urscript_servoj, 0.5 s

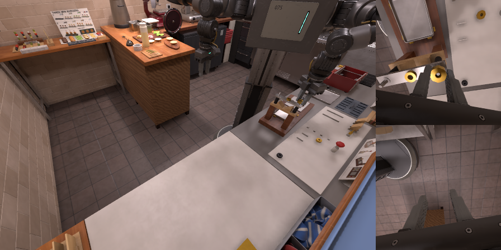R joints 112 53 -112 124 -79 9 96, 432 -351 1182, 0 0 -100, 90 -45 0, 42. L joints 101 22 -116 128 -67 -4 136, 393 167 1096, -1 1 -100, 84 54 0, 27. Torso joints 935. Base. Camera 1214 -164 1580, -66 -24 -71, -34 94 0
servoj([1.9605, 0.9328, -1.9528, 2.1703, -1.3862, 0.1521, 1.6702]) # right
rq_move(159) # right
servoj([1.7596, 0.3859, -2.0183, 2.2412, -1.1742, -0.0747, 2.3663]) # left
rq_move(194) # left
set_torso([0.935])
set_base([0.000, 0.000, 0.0000])

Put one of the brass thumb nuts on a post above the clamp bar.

servoj([1.9599, 0.9308, -1.9527, 2.1679, -1.3860, 0.1530, 1.6698]) # right
servoj([1.7457, 0.3840, -2.0226, 2.2311, -1.1722, -0.0872, 2.3574]) # left
rq_move(255) # left
set_base([0.000, 0.000, -0.0003])
